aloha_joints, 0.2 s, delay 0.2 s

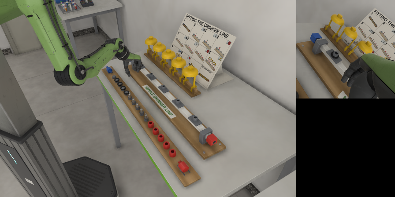R joints -9 14 98 -54 23, 434 -264 120, 0 0 -100, 96 -29 0, 38, tips 15 20 124, 23 74 125, 6 73 125, -10 40 66. Torso joints 937. Base. Camera -457 -821 786, 68 37 -63, 43 -90 -7
[-0.158, 0.242, 1.714, -0.948, 0.402, 0.40, 0.015, 0.020, 0.124, 0.023, 0.074, 0.125, 0.006, 0.073, 0.125, -0.010, 0.040, 0.066, 0.937, 0.000, 0.000, 0.000]

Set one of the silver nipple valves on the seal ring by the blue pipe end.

[-0.378, 0.315, 1.825, -0.852, 0.498, 0.40, 0.014, 0.020, 0.125, 0.023, 0.074, 0.125, 0.006, 0.073, 0.125, -0.010, 0.040, 0.065, 0.937, 0.000, 0.000, 0.000]
